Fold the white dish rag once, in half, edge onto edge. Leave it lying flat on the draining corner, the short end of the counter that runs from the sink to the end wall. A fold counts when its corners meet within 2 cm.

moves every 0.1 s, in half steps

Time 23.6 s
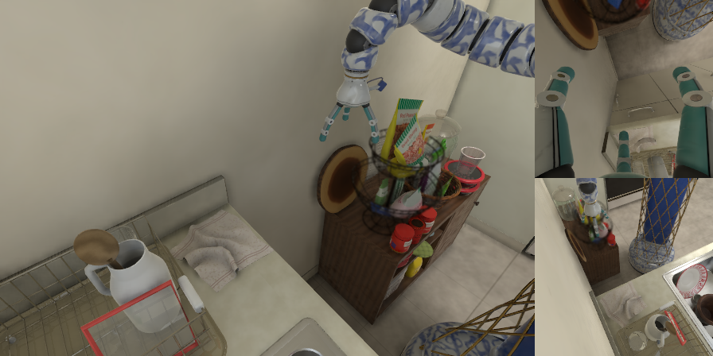C539 R551611436500600500488500401142t500418647i571541647m429541647e612549456

R502498498t500501500i499500500m501500500
R497496492500502502500t500512500i490494500m510494500
R486494482500504502500
R465488466501510506500t500510499i491495499m509495499
R445480448501516508500t500507499i491495499m509495499
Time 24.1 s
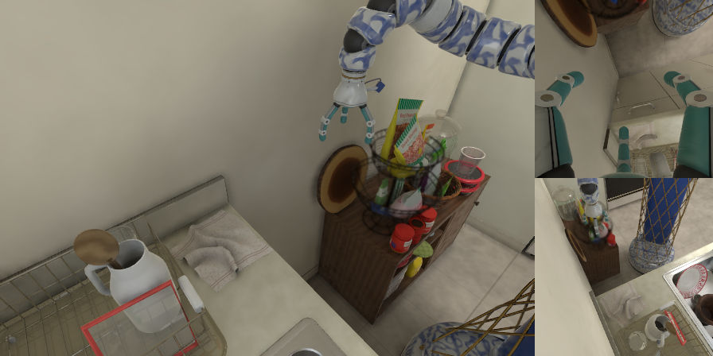C539 R547610432498600500484500401121t500431647i559534647m441534647e610549455

R429474432501522512500t500506500i490495500m510495500
R417470425501524514500t500505500i490494500m510494500
R414470421501526514500t500506500i495497500m505497500
R412470416500526516500t500507500i496497500m504497500
R412470416500526516500t500508500i496498500m504498500
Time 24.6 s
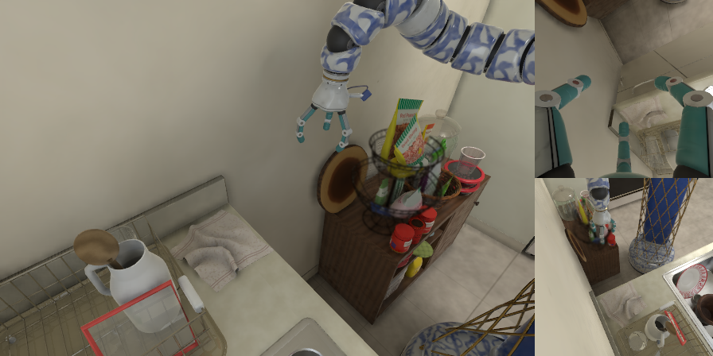C539 R528604416488599501466497406097t500442646i548528647m452528647e595548443

R412470418500526516500t500500501i495497500m505497500
R410472420500526516500t500510500i481489498m519489498
R408474422500526516500t500503500i499500500m501500500
R406474424500526516500t500500499i503502500m497502500
R403476427500528516500t500498500i509505501m491505501
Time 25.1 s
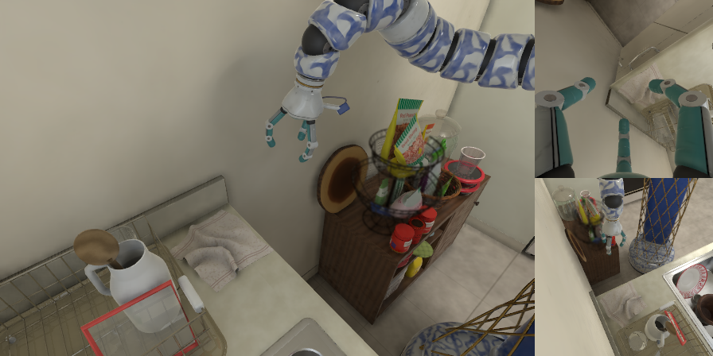C539 R506598399479598504448492415086t500446647i543525647m457525647e580547425

R401476429500528516500
R401478431502528516500t500501500i502501500m498501500
R401478431502526516500
R399476431502526518500
R402478433502526518500
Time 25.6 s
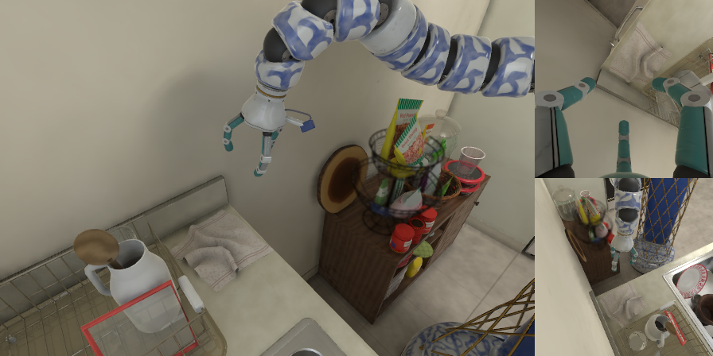C539 R483594384470595509433486427089t500447647i545526647m455526647e566545400

R408482438502526516500
R423482446503520514500
R446488460503516510500
R468490477503510508500
hold
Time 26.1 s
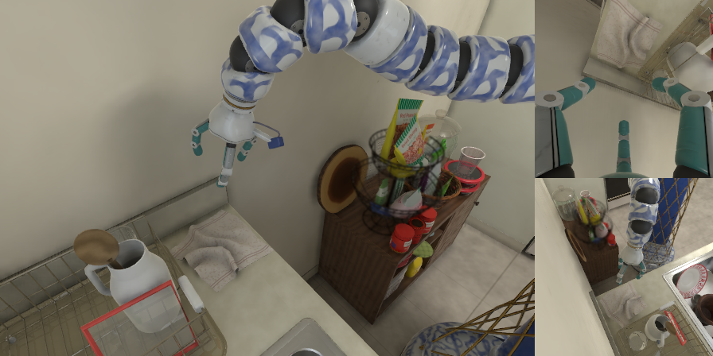C539 R469591374465593514425481437089t500447647i546526647m455526647e558541378

hold
hold
hold
hold
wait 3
R504496500
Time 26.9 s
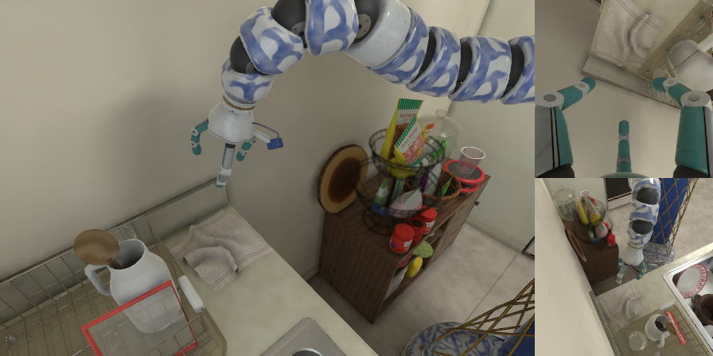C539 R469591375464592514425480437089t500447647i546526647m455526647e558541377

hold
hold
hold
hold
R502504496e498510500
R502516496e498520498
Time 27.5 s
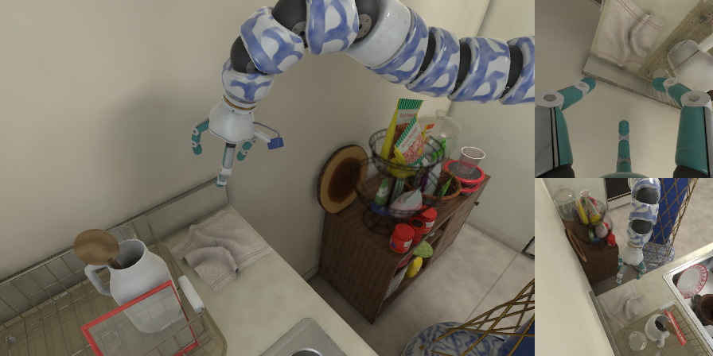C539 R469592375464592515425481437089t500447647i546526647m455526647e558542377

R502530498e498532498
R502542496e498544496
R502552498e498554498
R502562498e500562498
R502564498e500562498
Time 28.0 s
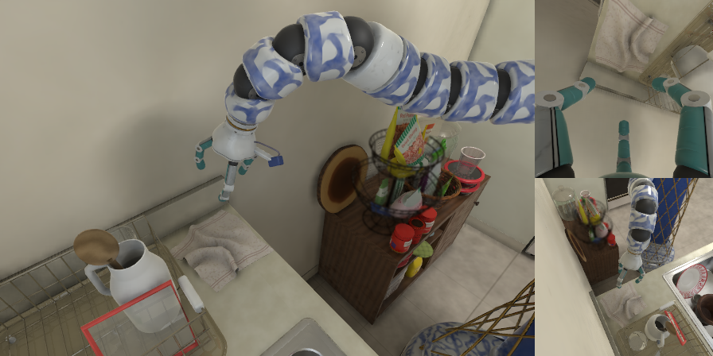C539 R469603375464592514425480437089t500447647i546526647m455526647e558552377

R502562496e500562498
R502556496e498558498
R502552498e498554498
R502550498e498554498
R502554498e498556498
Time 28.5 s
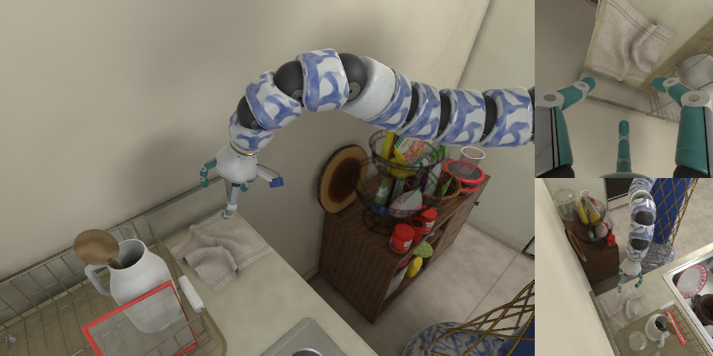C539 R469616375464592514425480437089t500447647i546526647m455526647e558565377

R502554498e498556498
R502556498e500556498
R502554498e500556498
R502552498e498554498
R502552498e498554498
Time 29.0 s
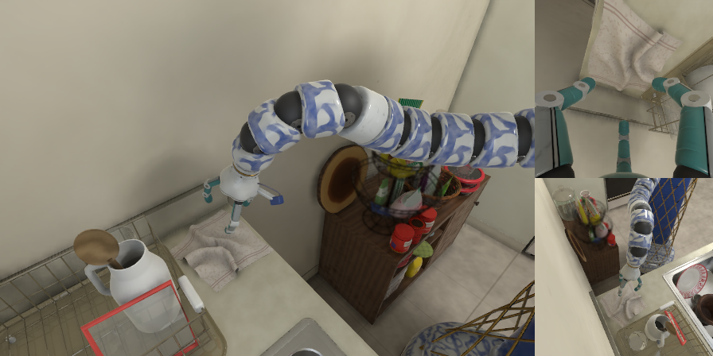C539 R469628375464592514425480437089t500447647i546526647m455526647e558577377

R502552498e498554498
R502550498e498554498
R502542498e498550498
R502532498e498540498
R502518498
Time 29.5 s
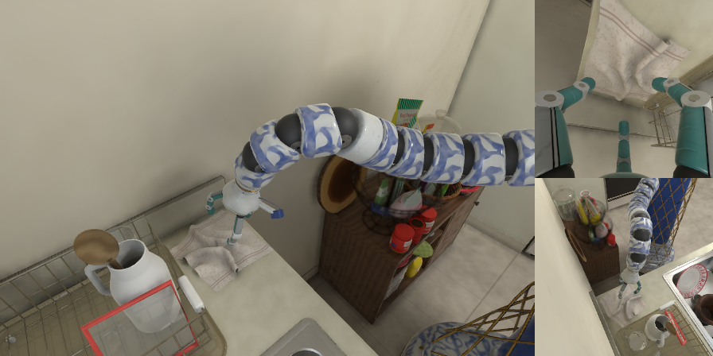C539 R469638375464592514425480437089t500447647i546526647m455526647e558588377

hold
hold
hold
hold
R494510497
R486520497500500498500
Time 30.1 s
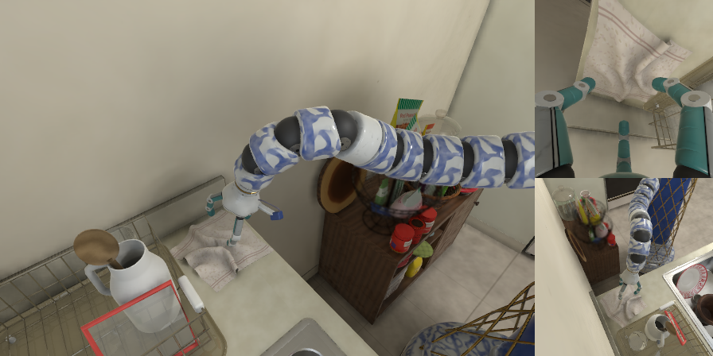C539 R468640375464592514425480437089t500447647i546526647m455526647e558590377

R472540495499500494500
R460556494497500492500
R455560489497500494500e453490449
R461560490498500496500
R473548493500500498500
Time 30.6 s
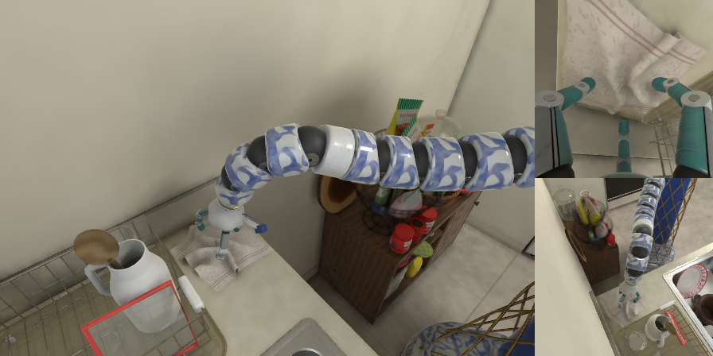C539 R460652374469594512424484437090t500447647i546526647m455526647e549588367

R488544495
R492530495
R500526498
R502520500
R502514498
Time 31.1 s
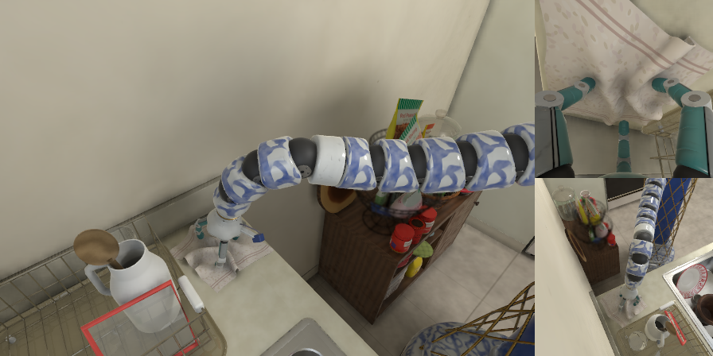C539 R459659373470594513424484437089t500447647i545527646m455526647e547589364

hold
R500508500500500500500
Ri501499501
hold
Ri502499501
R502506498t500494501i507502501m495503500
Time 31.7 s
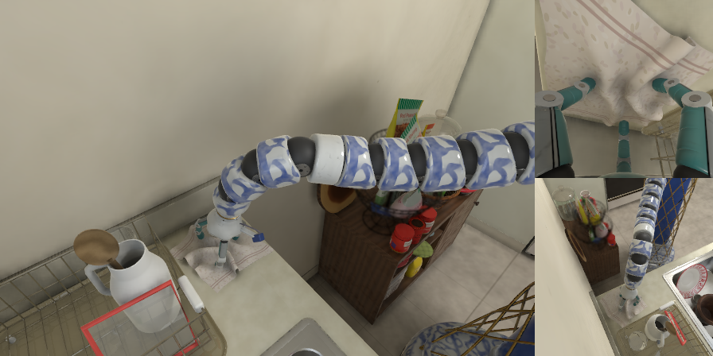C539 R459659373470595512424484437089t500447646i545527646m455526647e546588365

R505504494t500480500i519509500m485509500
R509502489502502502500t500471499i530515498m479512500
R514504485502504502500t500472497i531516496
R514506483502506500500t500482496i527511493
R514506483502506500500t500492497i515505494
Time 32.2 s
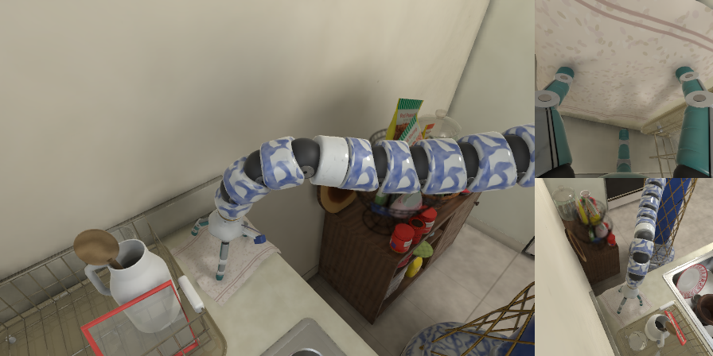C539 R460658372470595513423484439142t500416645i575543644m433539647e548589364

R514504483500506500500i507502497
R514502483500506502500t500501500i503500499
R514502485t500502501i499498501
R514500485502504502500t500505502i495497503m502499500
R512500483502506502500t500514505i483491507m510494503e508506485
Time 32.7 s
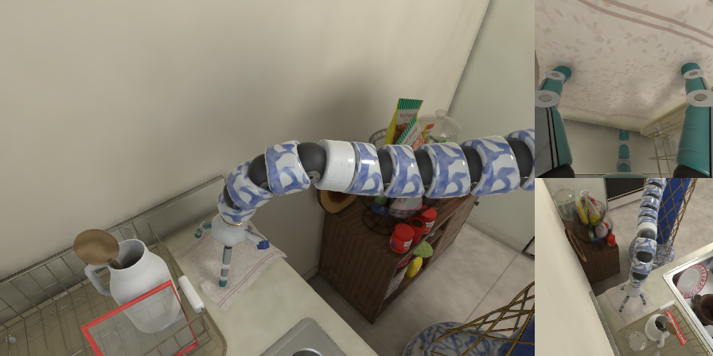C539 R463658369471595514420484442142t500416645i578544643m433539647e550591362

R512502483500506502500t500521505i473485509m520488504e510502485
R512502483500506502500t500524505i468482508m525485504e507504487
R512504485t500517503i476486505m518490502
R511506487502506500500t500506500i489492501m504498499
R511506491502506500500t500498499i501498499m494504499
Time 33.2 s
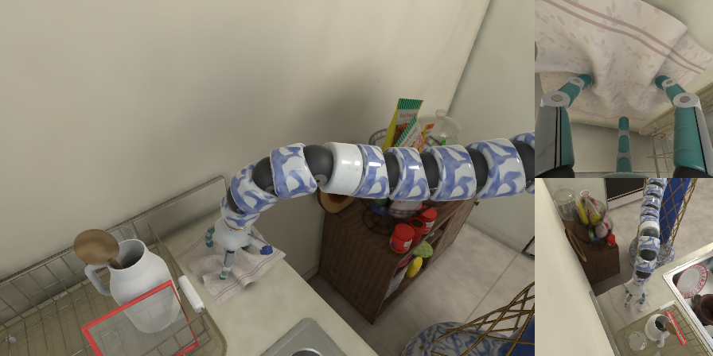C539 R465658365471595514418483445094t500441650i548531652m458524651e552591360

R511504491502506500500t500496498i505500498m491505498
R509502495502506500500t500498498i507500497m494503497
R504502496t500501498
R502500498502504500500t500502498i505499497m499500498
R502500500502504500500t500503499i502498498m501500499
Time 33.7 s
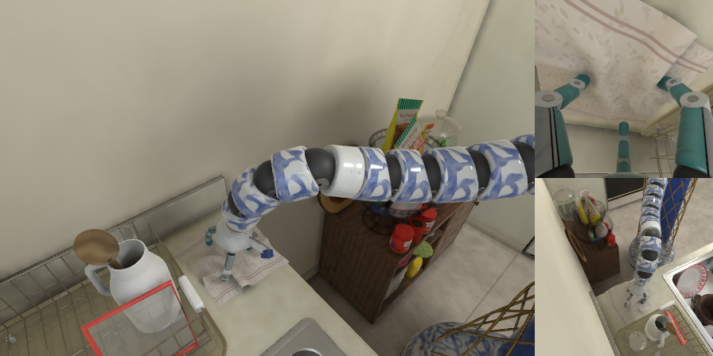C539 R466658365472595516416484449102t500439647i550531648m450528648e552591359

R502498500502506500500
R502496500t500502500
R502486500t500502500
R502474500
R502466500500502500500t500488500i509505500m488507500
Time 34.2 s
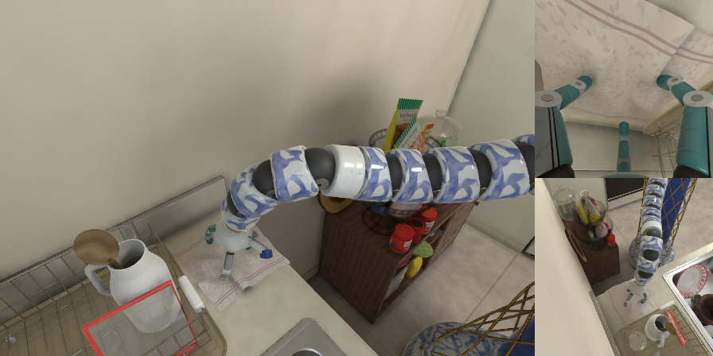C539 R466656365472595517415484451099t500442647i552530647m451528647e552590358

R502466498t500481500i516509499m481511499
R502476498i514508499
Rt500491499
Rt500495500
Rt500497500
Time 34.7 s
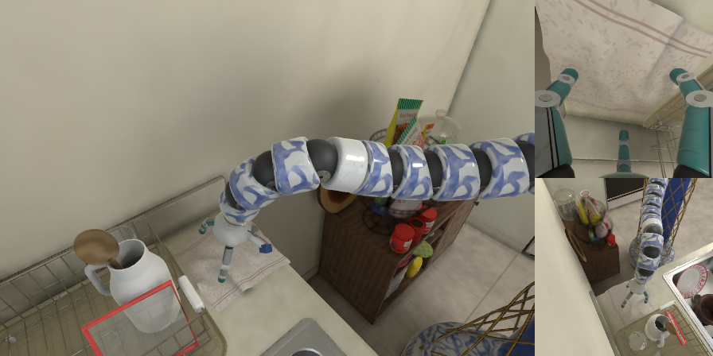C539 R466652365473595517414484451139t500422647i567538646m433539646e552588358

Rt500500501
Rt500501500
hold
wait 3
R502498498498500502500t500512500i489494500m511493500
R504498500495502506500
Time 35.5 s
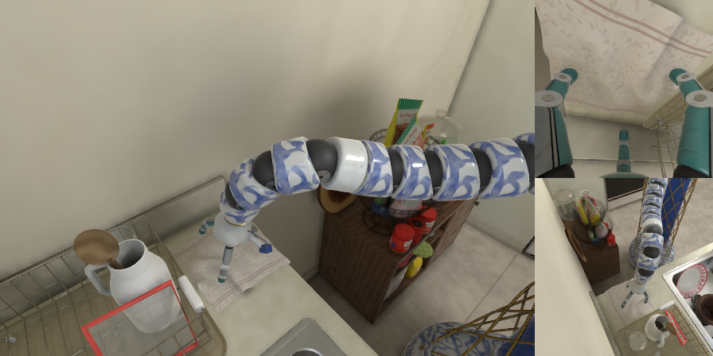C539 R466652365472595517414484451133t500425647i564537647m436537647e552588359

R508498503493504509500t500510500i491495500m509495500
R512496505489506513500t500505500e526522543
R512490505486508515500t500501501i491495501m510495501e532522556
R514490503484508516500t500497500i499500500m501500500
R514492505484508516500t500501499e530538580
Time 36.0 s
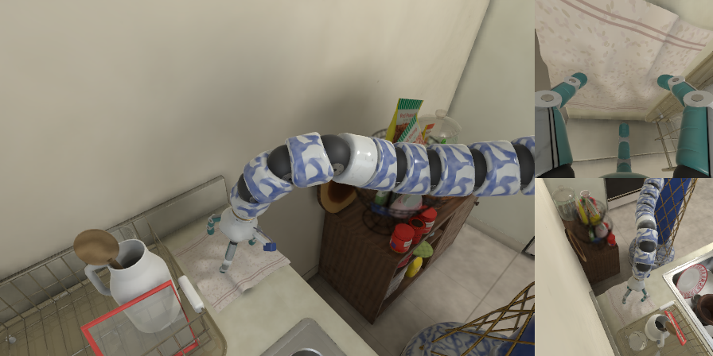C539 R468651366465593511414472458108t500434648i552530647m449530647e558593369

R514494503482506516500t500502499e525540583
R514496505482508514500m498501500e526540579
R514494503482508516500m499500500
R514496505482508516500
R514496503484506514500
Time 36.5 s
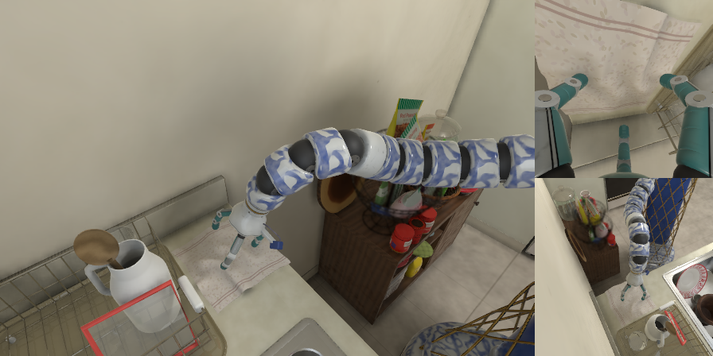C539 R470650367454589503416457467111t500436647i555532647m445532647e564601385

R514502503487504511500
R512508501489504509500
R508514503
R504518500
R502516500
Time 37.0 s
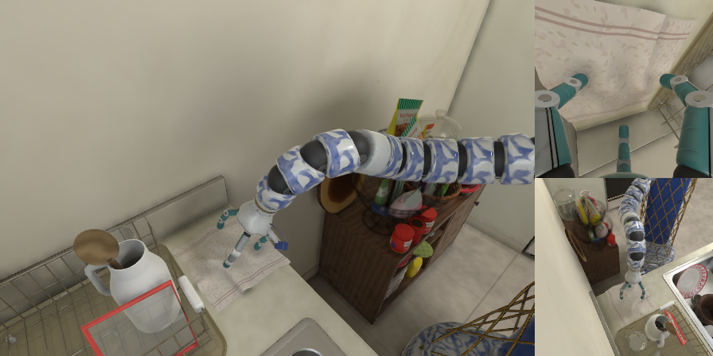C539 R472652368449586498418450473111t500436647i555532647m445532647e569605393

R502512500
R506506503
R510504503
R513502507t500498500
R515502508t500497500
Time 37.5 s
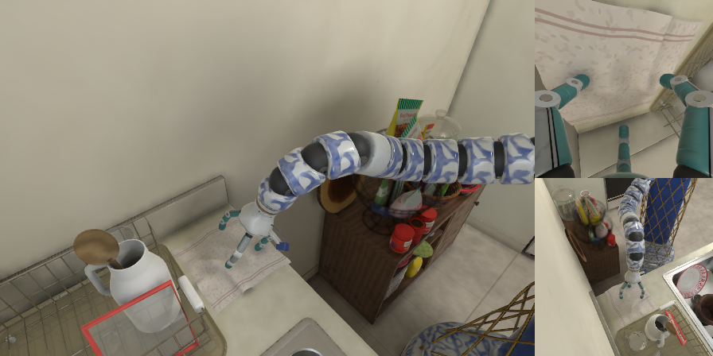C539 R473653369449586498418450473110t500439647i555532647m445532647e570607394

R513502507t500496500
R512502505t500495500
hold
R506500501t500494500
R506490499
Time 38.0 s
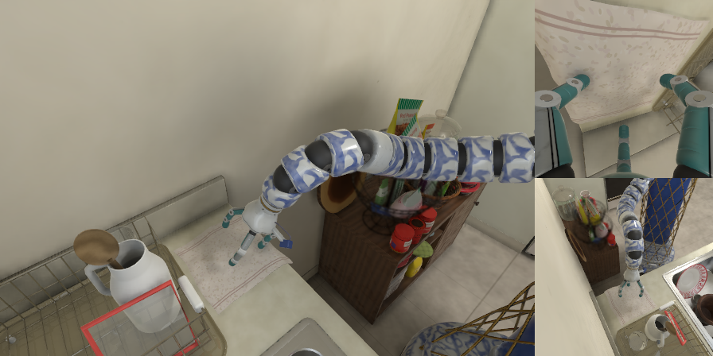C539 R475653370449586498418450473110t500438647i555532647m445532647e571607396

R506478499t500494499
R506470499t500495499
R506468499t500501500
R506478499t500503500
hold
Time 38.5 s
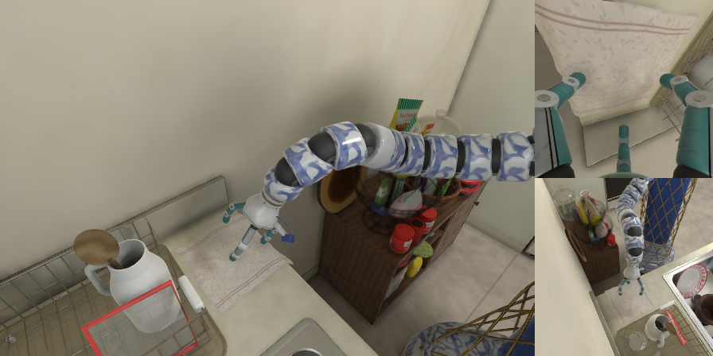C539 R476648370448586498418450473113t500434646i555532647m445532647e571605398

R502494498t500502500
hold
hold
hold
hold
R508498497500500502500t500512500i490494500m510494500
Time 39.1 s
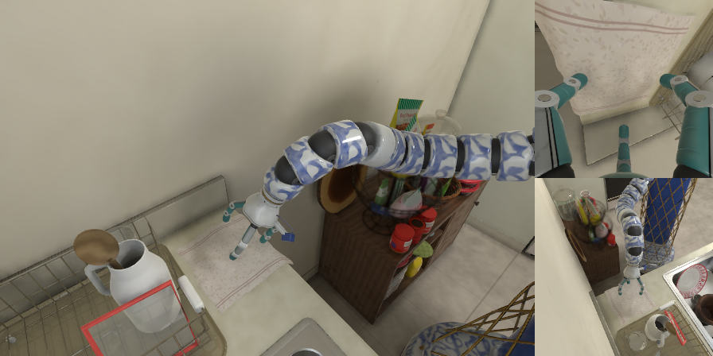C539 R476648370448586498418450473111t500436646i555532647m445532647e571604398

R519496496497502506500
R533494495495504510500i490494500m510494500
R545494493495506514500t500505500i490494500m510494500
R553494494492508515500i490494500m510494500
R559494492492508517500t500505500i490494500m510494500
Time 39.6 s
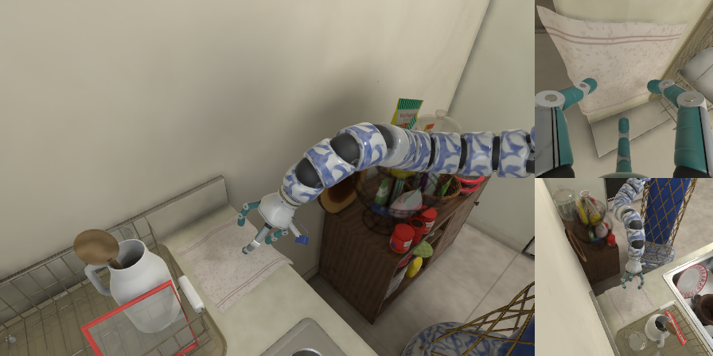C539 R484647369441581497422442478076t500450647i538522647m462522647e578608404

R561496492490508517500t500509500i496497500m504497500
R561496490490508517500t500512500i496498500m504498500
R561504490490508517500t500506499i491494498m510495498
R559510492490508517500t500503500i498499500m502499500
R559512490490508519500t500508498i490494497m510494497
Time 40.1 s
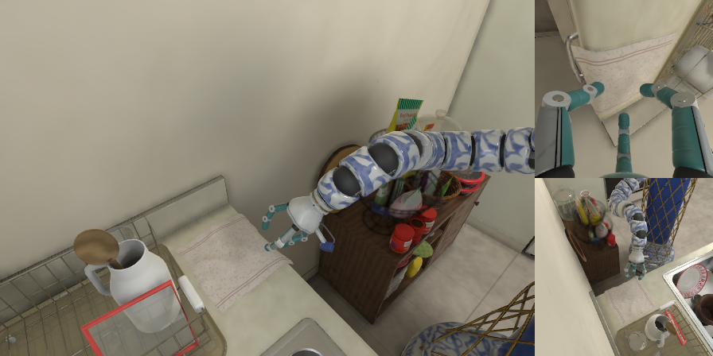C539 R497647368430572496429430488057t500461646i530517646m470517646e592614412

R561518492490508517500t500502501i503502501m497502501
R557514492490506517500t500500501
R555516494492506515500e563530517
R543512494493506513500
R531506491495504510500
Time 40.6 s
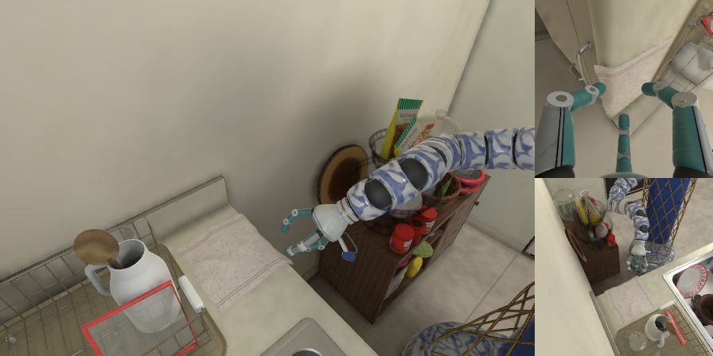C539 R508650366422562496438422496059t500462647i532519647m468519647e607622415

R517506496
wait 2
R502498498
hold
R502500498
R500510498
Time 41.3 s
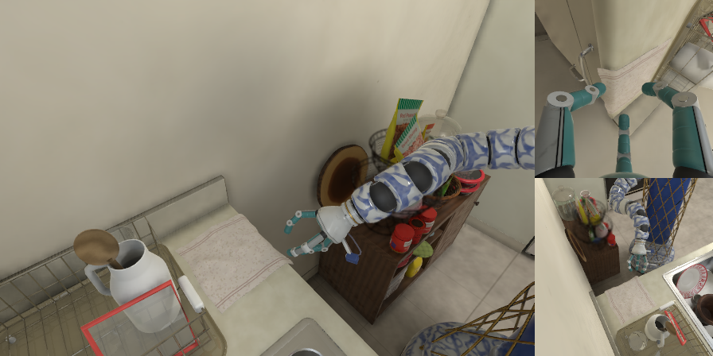C539 R510651366421562496439421497059t500462647i533519647m468519647e609623416

R500522498
R500542498
R498556498
R492556495
R485546494
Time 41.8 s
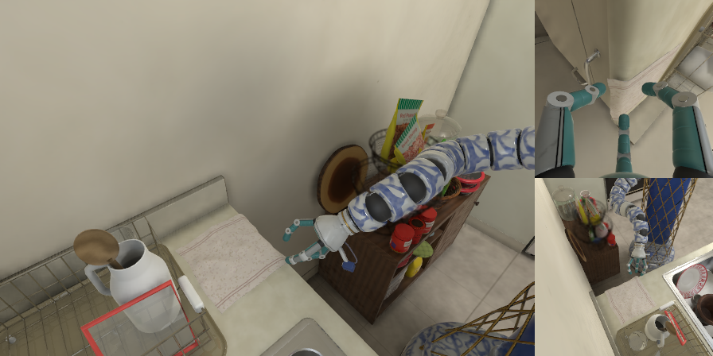C539 R508660366421561496439421497059t500462647i533519647m468519647e611628415

R474532497
R470516497e479500492
R472504495
R480502498
R490500497
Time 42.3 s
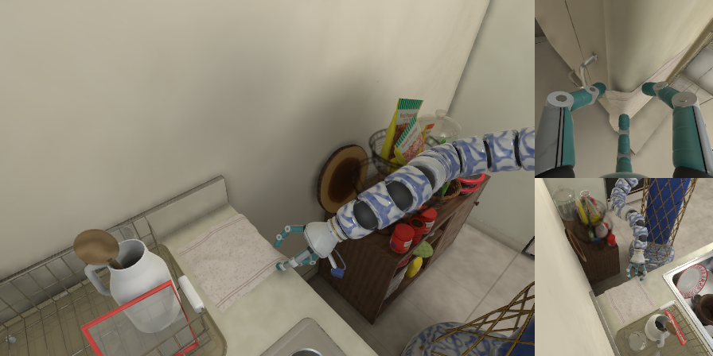C539 R502664366421562496438421497059t500462647i533519647m468519647e607629413

hold
hold
hold
R502498498t500506500i495497500m505497500
R504496498
R506494499t500506500i495497500m505497500
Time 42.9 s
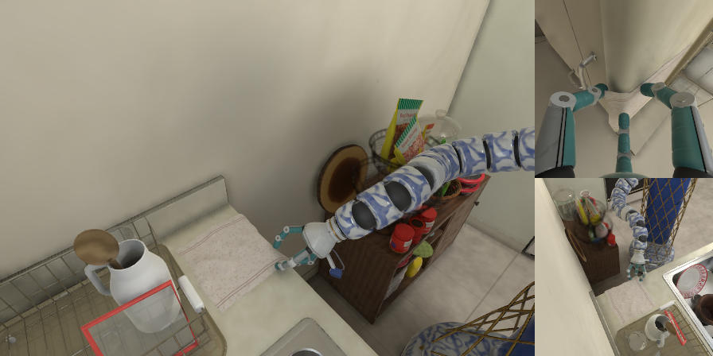C539 R502664366421562496438421497051t500467647i529517647m471517647e607629412

R506494499t500506500i495497500m505497500
R506496499t500506500i495497500m505497500
R506496499t500506500i495497500m505497500
R506496499t500506500i495497500m505497500
R506494499t500506500i495497500m505497500
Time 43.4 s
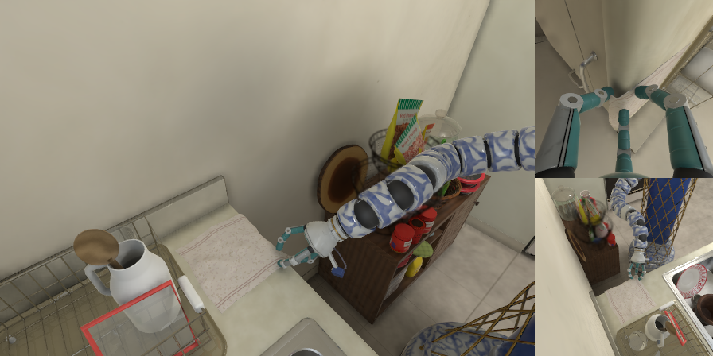C539 R503663366421562496438421497034t500476647i522513647m478513647e607629413

Rt500506500i495497500m505497500
R504494498t500506500i495497500m505497500
R506494497t500506500i495497500m505497500
R506494497t500506500i495497500m505497500
R506496497t500506500i495497500m505497500
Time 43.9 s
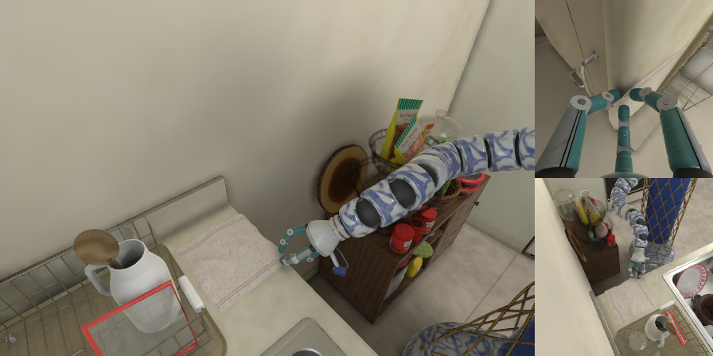C539 R504662366421562496438421497017t500486647i515509647m485509647e608628413

R504496498t500506500i495497500m505497500
R504494498t500506500i495497500m505497500
R506494497t500506499i494497499m505497499
R506494497t500506499i494497499m506496499
R506494497t500507499i494496499m505496499
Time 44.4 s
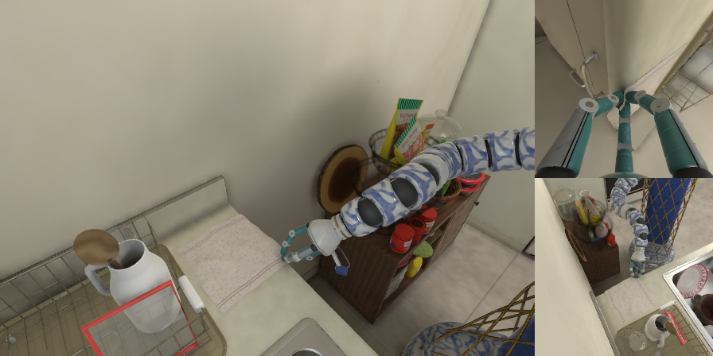C539 R505662366421562496438421497004t500492648i508506648m492507648e608628413

Rt500502499i494495499m505495499
R504494496i493494498m507494498
R506494497i497496498
Rt500509496i491494495m508494495
Rt500520489i479487484m521487484
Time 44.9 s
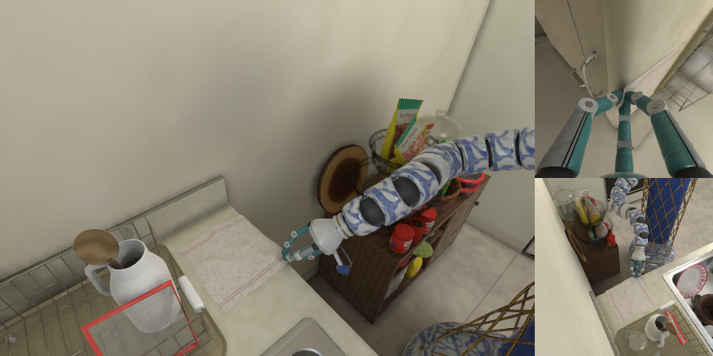C539 R506661366421562496438421497001t500490649i506504648m494505649e609628414

Rt500529481i469481472m531481472
Rt500532478i467479467m533478467
hold
hold
hold
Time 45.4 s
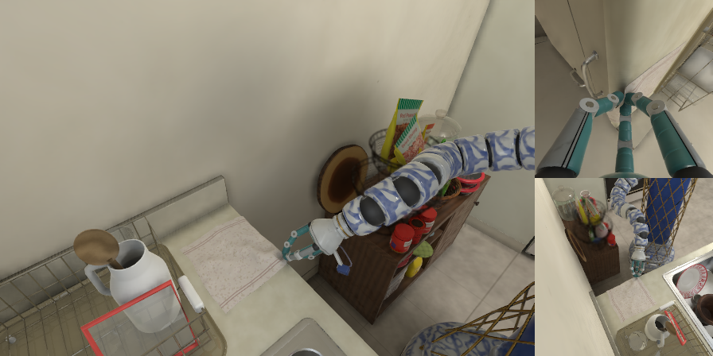C539 R506661366421562496438421497000t500492648i505505648m495506648e609628414

hold
R500488498
R500478498500500498500
R498460498503502494500
R496446496503504492500
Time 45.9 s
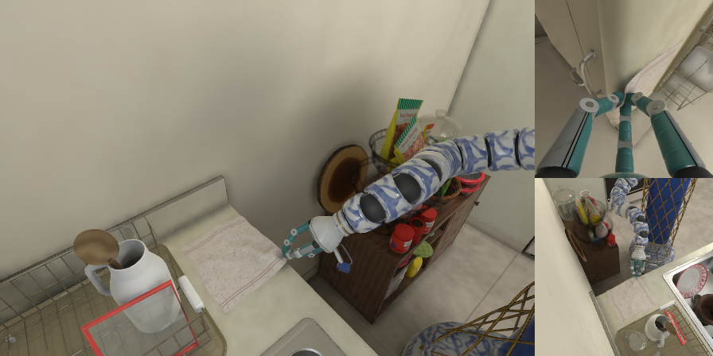C539 R506658366422563497437422497000t500492648i505505648m495506648e607626413

R492434495503506490500
R490428495503506490500e451452485
R487426493503506488500
R483424490503506488500
R477424486503504490500
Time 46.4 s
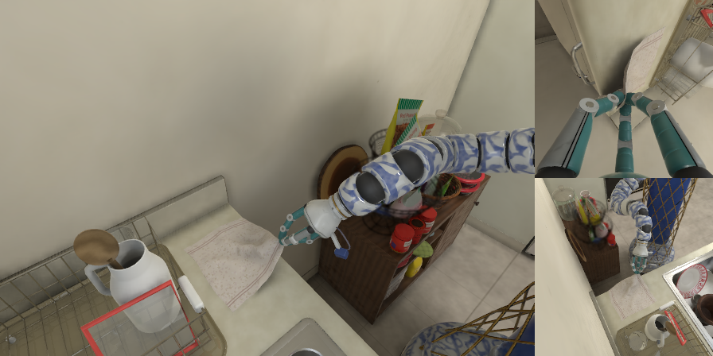C539 R503643365427569501431427498000t500492648i505505648m495506648e597616410

R475426485503504490500
R472428483503504490500e437438471
R470434479503506490500e436424473
R462438476505506490500e435424465
R456446475505506488500e437436451
